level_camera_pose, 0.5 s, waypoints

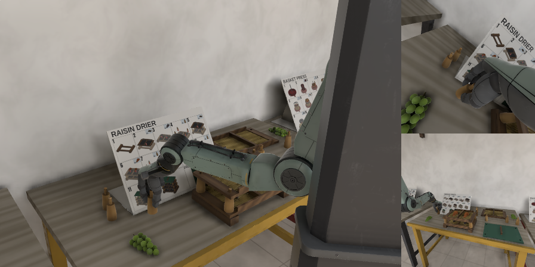R -151 692 1013, 0 100 1, -59 -1 81, 20, tips 19 36 149, 31 75 150, 8 75 149, -13 51 68. Base. Camera 782, 0 41 91, 100 -1 0
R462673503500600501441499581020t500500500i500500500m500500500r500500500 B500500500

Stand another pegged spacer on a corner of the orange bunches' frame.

R490660505500600500420500561005t502513497i499492498m500495498r500500499
